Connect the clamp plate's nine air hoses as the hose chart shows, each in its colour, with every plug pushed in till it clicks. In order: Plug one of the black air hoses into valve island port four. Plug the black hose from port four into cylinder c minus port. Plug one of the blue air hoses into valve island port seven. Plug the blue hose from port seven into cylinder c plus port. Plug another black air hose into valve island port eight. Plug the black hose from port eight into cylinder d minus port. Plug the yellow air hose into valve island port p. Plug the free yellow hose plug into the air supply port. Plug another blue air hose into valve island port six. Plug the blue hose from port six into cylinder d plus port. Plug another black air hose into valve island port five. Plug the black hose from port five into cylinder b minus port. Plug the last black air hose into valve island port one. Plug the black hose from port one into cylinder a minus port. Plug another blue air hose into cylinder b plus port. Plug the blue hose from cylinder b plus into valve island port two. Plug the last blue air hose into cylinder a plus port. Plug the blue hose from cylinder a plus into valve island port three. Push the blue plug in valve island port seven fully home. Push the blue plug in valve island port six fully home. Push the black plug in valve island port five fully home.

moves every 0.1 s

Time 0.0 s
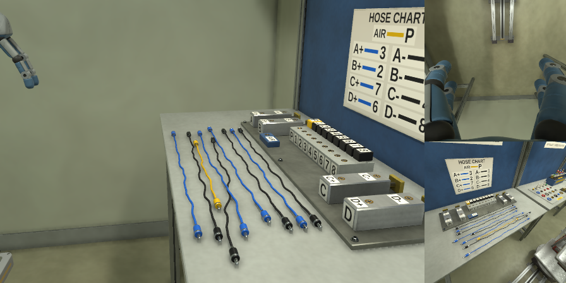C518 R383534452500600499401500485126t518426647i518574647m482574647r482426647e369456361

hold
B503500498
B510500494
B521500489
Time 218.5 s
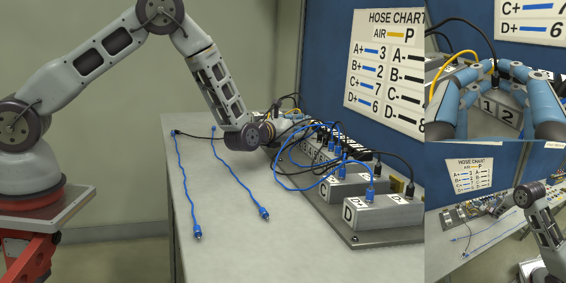C518 R567579531578502563563496422010t518486646i518513646m482514646r482485646e468498483

R477489480t500496500i500506500m500505500r500497500
R466477471i500502500m500504500r500499500
R460469470499499499500
R455465479494495497500
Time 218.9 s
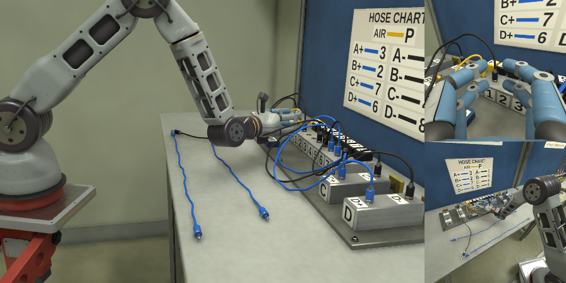C518 R554570521577502563563495423020t518482647i518518647m482519646r482482646e460487477

R453468493488490493500
R456477507482484489500m500499500
R461487517478479486500m500498500
R467493522477477484500
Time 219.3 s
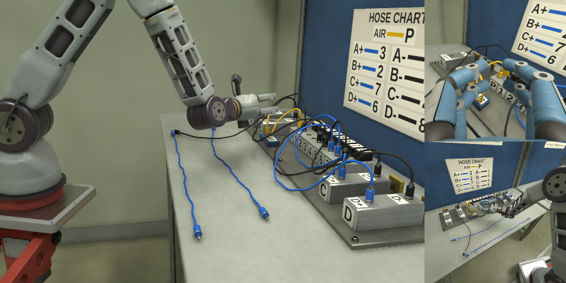C518 R535561522564508577575469441020t518482647i518518647m482519646r482482646e446475472

R470495522478477483500
R474497521479477481500m500499500
R476498520480477480500
R477498519480477480500
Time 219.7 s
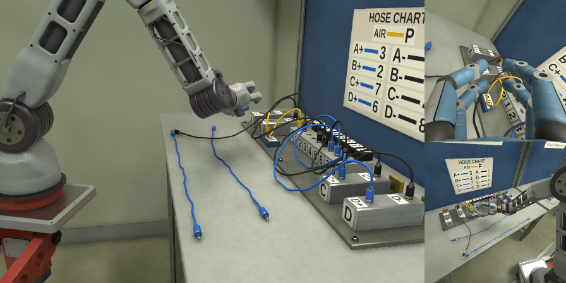C518 R523560531541520589575436480020t518482647i518518647m482518646r482482646e441471473

R478498518481476480500
R479499518482476479500
R481500517483476479500
R481500517484476479500
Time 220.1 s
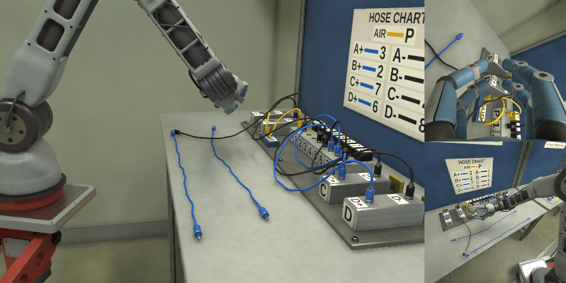C518 R513560539518535592551417522020t518482647i518518647m482518646r482482646e438469475

R481500517485476479500
R481501516485475479500
R481502516486475479500
R482503516487474480500
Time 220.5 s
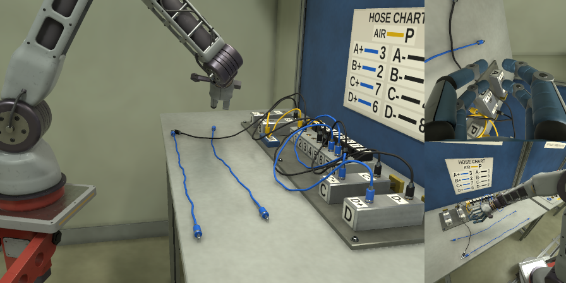C518 R504561545499552585511415552020t518482647i518518647m482518646r482482646e434467479

R482503516487474480500
R482504516487474480500
R481504516488473480500
R482505516489472481500
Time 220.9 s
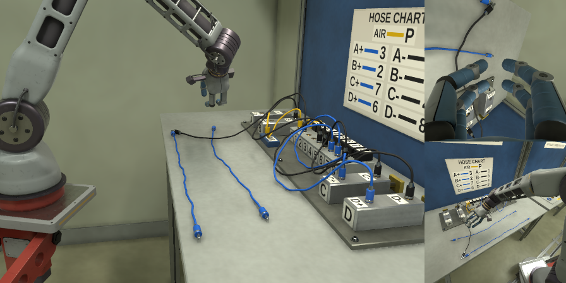C518 R496563551486569571465429562020t518482647i518518647m482518646r482482646e431466484

R482505516489472481500
R482505516490472481500
R481505516490471482500
R481506516490470483500
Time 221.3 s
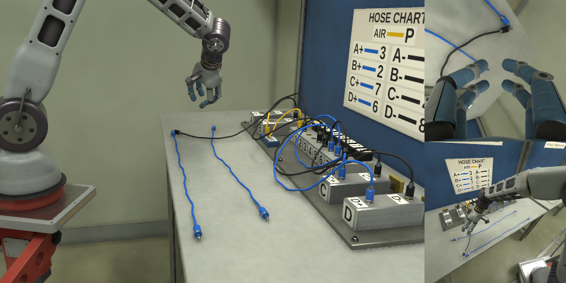C518 R489566557481583553425453547020t518482647i518518647m482518646r482482646e427465490

R480506517490470483500
R479506517491470484500
R479506517491470485500
R479507517491469485500
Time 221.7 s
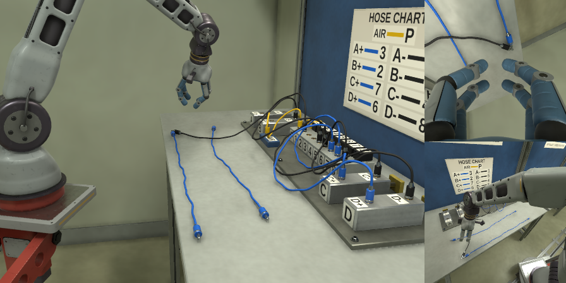C518 R480568564483593533403478513020t518482647i518518647m482518646r482482646e423465497

R478508518491468486500
R477510518491468487500
R477512518491468488500
R476515518491468489500
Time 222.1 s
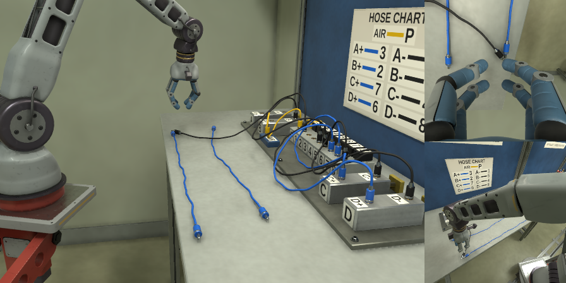C518 R471573570491599514405496468020t518482647i518518647m482518646r482482646e418466504

R477518518491470490500
R481521515493476493500
R486521511495484495500
R493514505497492498500
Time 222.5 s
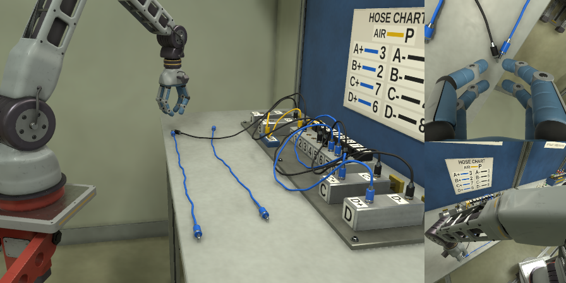C518 R464581576499600501422500437020t518482647i518518647m482518646r482482646e416468512

R497505502
hold
hold
hold
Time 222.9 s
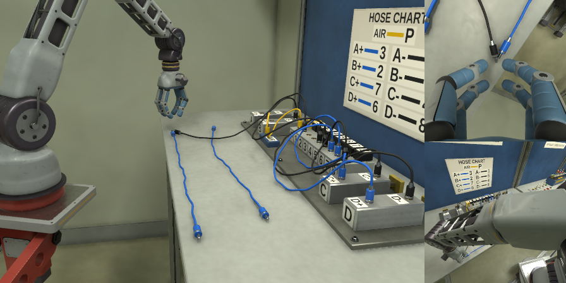C518 R463582577500600500424500435020t518482647i518518647m482518646r482482646e416469513

R508508494500501499500
R516517488
R520524485499501499500
R517526487
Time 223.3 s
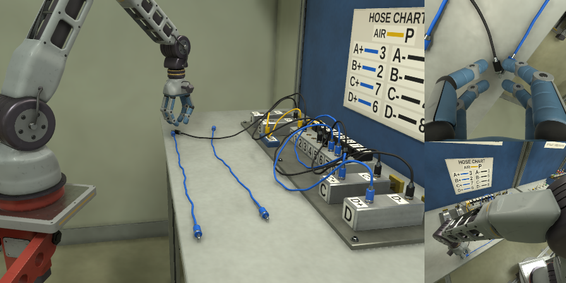C518 R469589572501600499423500436020t518482647i518518647m482518646r482482646e419470514

R511526491
R504522496
R501514500
hold
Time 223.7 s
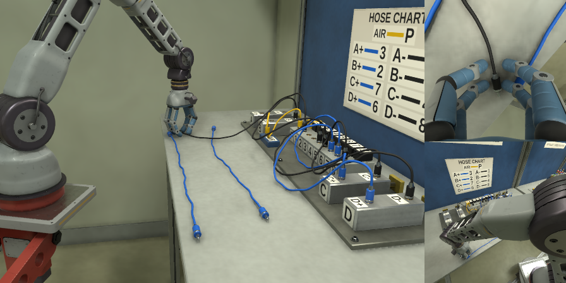C518 R471597571501600499423500436020t518482647i518518647m482517646r482482646e424473516

hold
Rt500502500i500498500m500499500r500501500
Rt500505500i500495500m500496500r500505500
hold
Rt500505500i500495500m500496500r500505500
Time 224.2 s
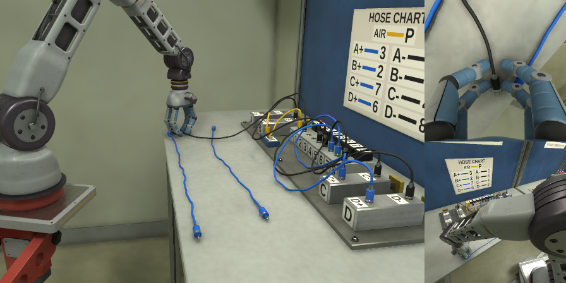C518 R471597571501600499423500436013t518486647i518515647m482515646r482485647e424473516

Rt500505500i500495500m500496500r500505500
Rt500505500i500495500m500501500r500500499
Rt500505500i500495500r500499500
Rt500505500i500495500
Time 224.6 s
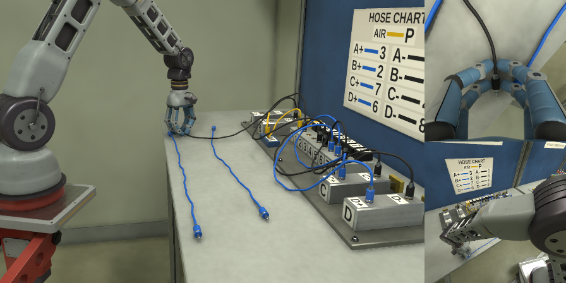C518 R471597571501600499423500436003t518491647i518510647m482515646r482486647e424473516

Rt500506500i500494500
Rt500507499
Rt500504498i500495498m500497499r500504499
Rt500510495i500488494m500490496r500511496
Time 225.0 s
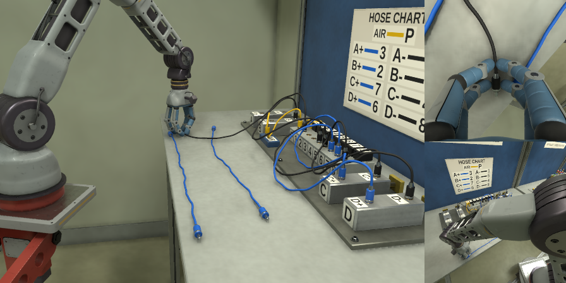C518 R471596571501600499423500436001t519492648i518510648m482516646r482486647e423473516

Rt500514493i500481491m500484494r500517493
Rt500516493i500479490m500482493r500517493
Rt500514493i500480491m500484494
Rt500507495i500488494m500490496r500509496
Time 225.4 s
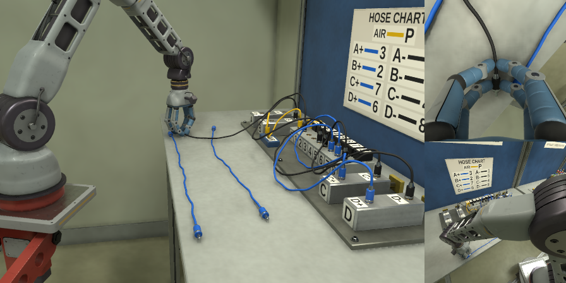C518 R471597571501600499423500436001t519493648i518509647m482514646r482488646e424473516

Rt500496498i500501498m500499499r500499499
Rt500490499i500508499m500504500r500494500
Rt500490500i500510500m500504501r500494501
Rm500505501r500495501
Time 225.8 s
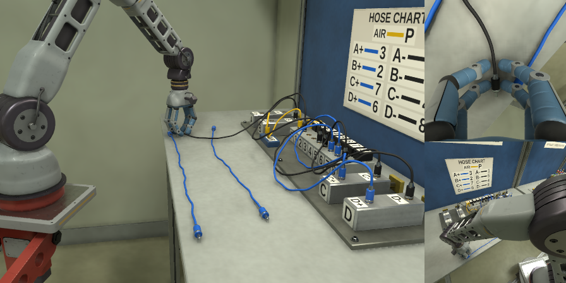C518 R471597571501600499423500436014t519484646i518515646m482516646r482484646e424473516

Rt500498500i500504500m500503501
Rr500499500
hold
R500502500
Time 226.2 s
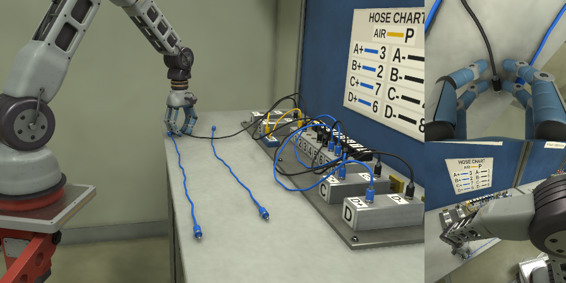C518 R471597571501600499423500436020t519482646i518518646m482518646r482482646e424473516

R500503500t500502500i500498500m500499500r500502500
Rt500505500i500496500m500496500r500504500
hold
Rt500505500i500496500r500504500
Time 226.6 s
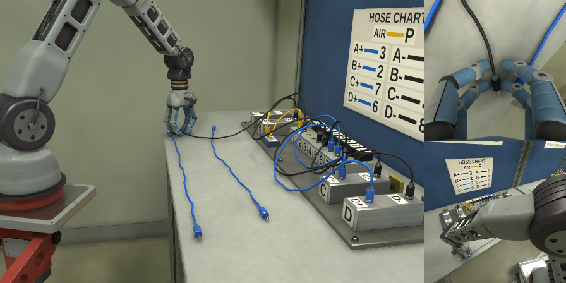C518 R471597571501600500423500436014t519486646i518516646m482515646r482485646e424473516

Rt500505500i500496500m500496500r500504500
Rt500505500i500496500r500504500
Rt500505500i500496500m500501500r500499500
Rt500505500i500496500r500499500
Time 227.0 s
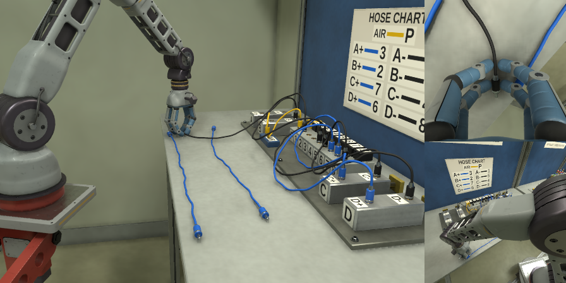C518 R471597571501600500423500436004t519491647i518511646m482515646r482486647e424473516

Rt500505500i500496500
Rt500505500i500495500
Rt500506499
R499504499t500507499i500494499
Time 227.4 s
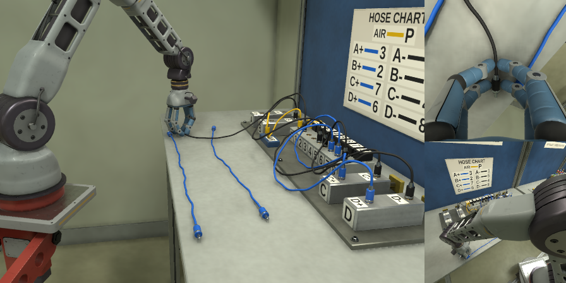C518 R471597571502600500423501436002t519493648i518511647m482516646r482485647e424473516

Rt500504498i500497499r500501500
Rt500508496i500490496m500493498r500508497
Rt500513493i500483492m500486495r500514494
Rt500516493i500480491m500483494r500517493
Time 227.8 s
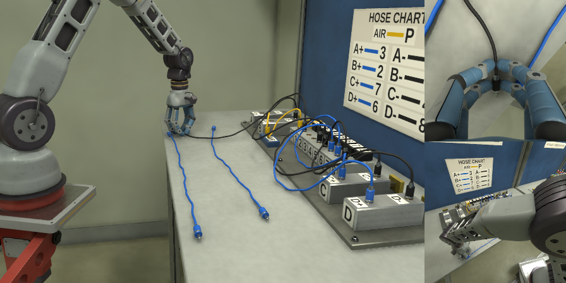C518 R471597571502600500423501436001t519493648i518510647m482514646r482488646e424473516

Rr500515494
Rm500485494
R499503499
hold
hold
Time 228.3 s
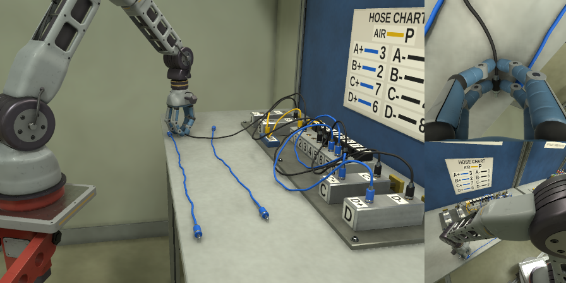C518 R471597571502600500423501436001t519493648i518510647m482514646r482489646e423473516

R501491500
R504476501499499499500
R511459504498494492500
R518451507496489484500
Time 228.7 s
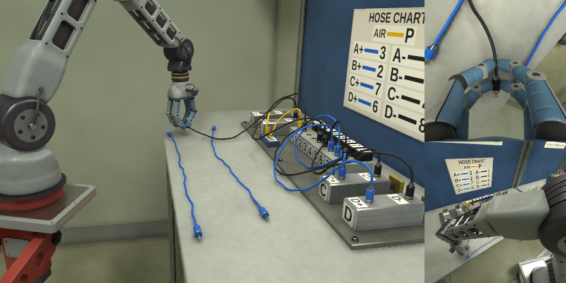C518 R474588571506600498425503434001t519494648i518510647m482514646r482489646e420471514

R529454511492486479500
R540463516489486477500
R548476519486486475500
R552486519483487474500
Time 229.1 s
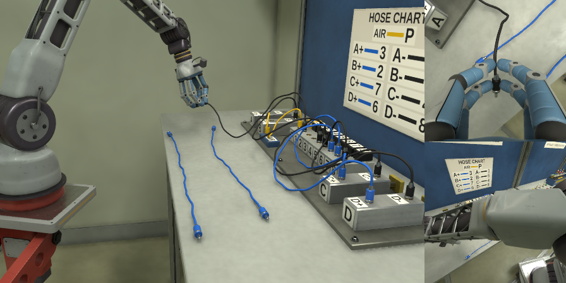C518 R490571577538592489443513419001t519494648i518510647m482514646r482489646e417471516

R553493520481488474500
R554494520481488473500
R554495520482488472500
R554496520482489472500
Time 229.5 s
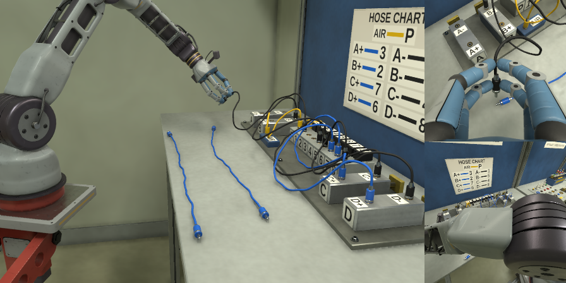C518 R514567585571567477463508408001t519494648i518510647m482514646r482489646e423482530

R555496519483489472500t500512494i500485493m500489495r500510496
R557496519485490472500t500509496i500488496m500493498r500506498
R559497517488491472500
R560500515490492474500
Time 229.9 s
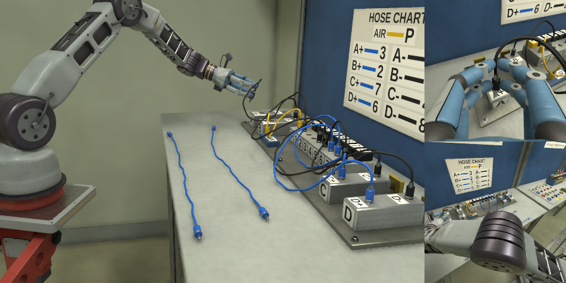C518 R538564593593529477477499403001t519493648i518510647m482514646r482488646e433497540

R560507509492494478500t500510495i500487495m500492497r500508497
R557514503494496482500t500511495i500486494m500490496r500509496
R544520499497498489500t500512494i500484493m500489495r500511495
R528521497t500510495i500488495m500493497r500507497
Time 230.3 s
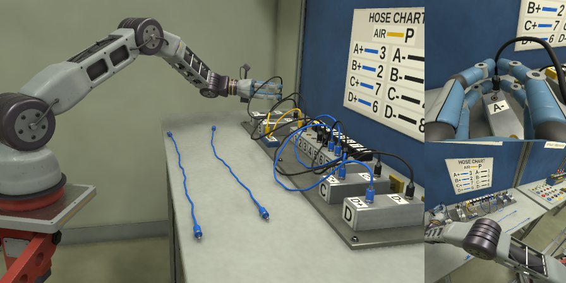C518 R560567595598504481481495402001t519493648i518510647m482513646r482489646e446517544

R514514497
Rt500510496
R501501499
R500501500499499500500
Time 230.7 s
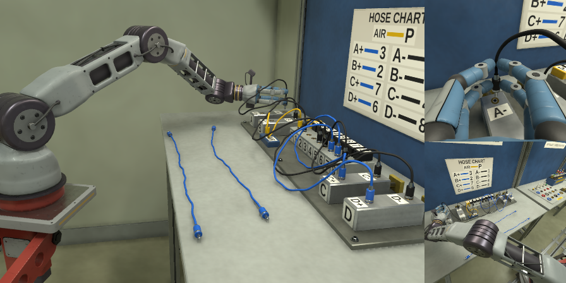C518 R564570595598503482482496402001t519493648i518510647m482514646r482488646e449521544

hold
R500500499500500500500
hold
hold
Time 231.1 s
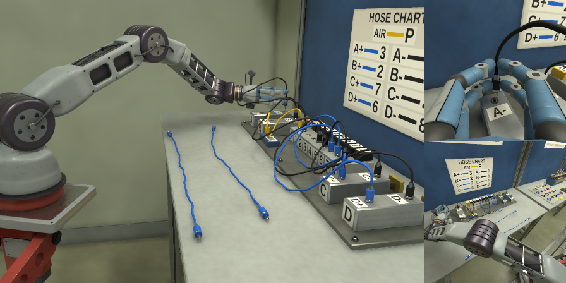C518 R564571594598503482482495402001t519493648i518510647m482514646r482489646e449521544

hold
hold
R499503502
R498505502501500501500
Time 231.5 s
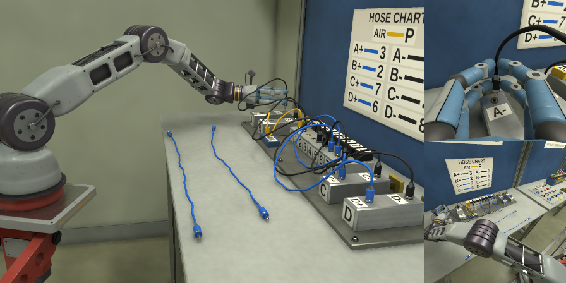C518 R564571595598503482482495402001t519493648i518510647m482514646r482489646e449521544

R498506502
R499504500
R501505500
R501503500
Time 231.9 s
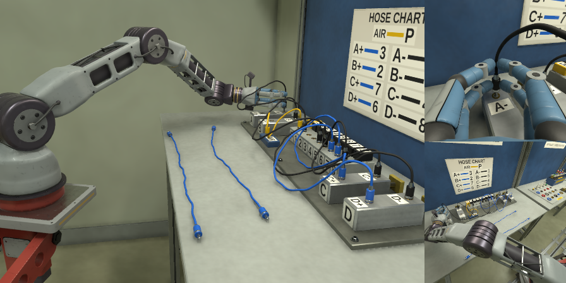C518 R563573595598504482482496402001t519493648i518510647m482514646r482489646e449522545

R501504500
R500503500
hold
R499501500
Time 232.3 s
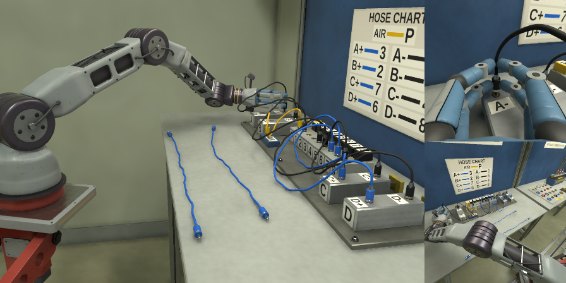C518 R564574595598504482482496402001t519493648i518510647m482514646r482489646e449523545

hold
R500501500
hold
R500502500
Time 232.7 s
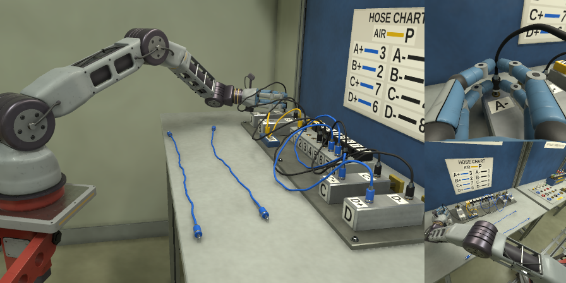C518 R563574595598504482482496402001t519493648i518510647m482513646r482489646e449523545

R499503500
R499505500
R500507500
Rr500506498
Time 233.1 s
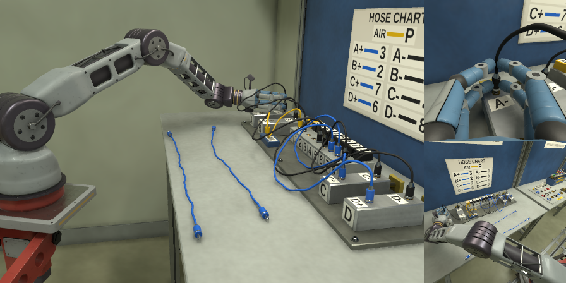C518 R563576595598504482482496402001t519493648i518510647m482513645r482490645e449524545

R500503500
hold
hold
hold
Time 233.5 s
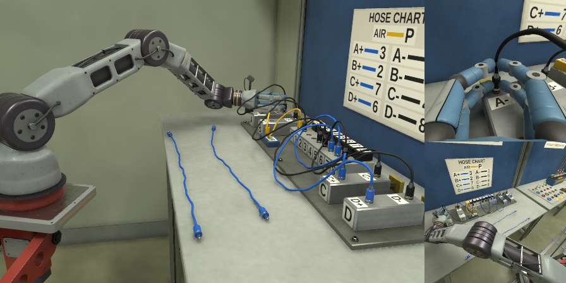C518 R563576595598504482482496402001t519493648i518510647m482513645r482490645e449524545

R501503500
R501504500
R500506499
R500509499
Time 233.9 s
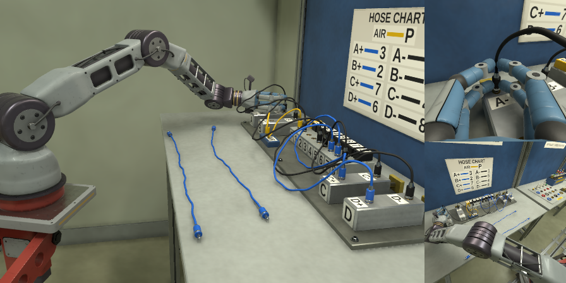C518 R563576595598504482482496402001t519493648i518510647m482512645r482490645e449524546

R501510500
R501511500
hold
R501510499
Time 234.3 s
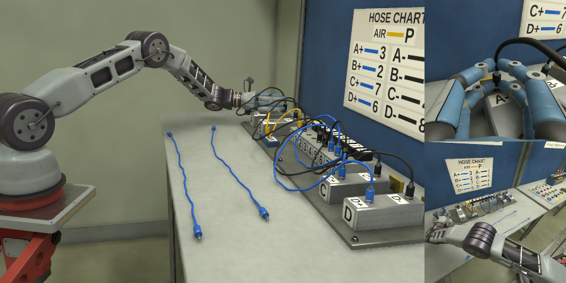C518 R563577595598503482482496402001t519493648i518510647m482512645r482491645e449525546

hold
hold
hold
hold
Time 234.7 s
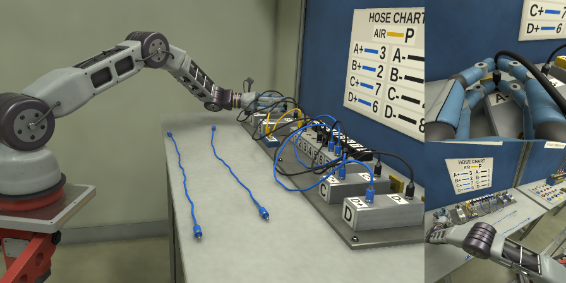C518 R563578595598503482482496402001t520493648i518510647m482511645r482492644e449525546

hold
hold
R501504499
R500502499
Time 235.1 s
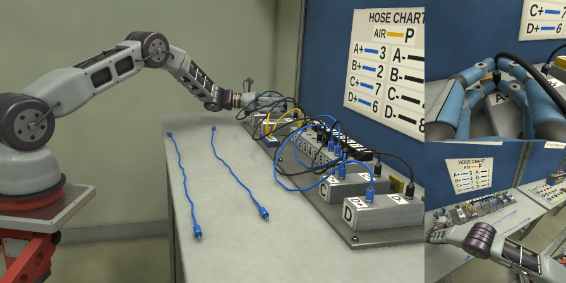C518 R563577595598503482482496402001t520493648i518510647m482511645r482492645e449525546

hold
hold
R502506499
R502509499
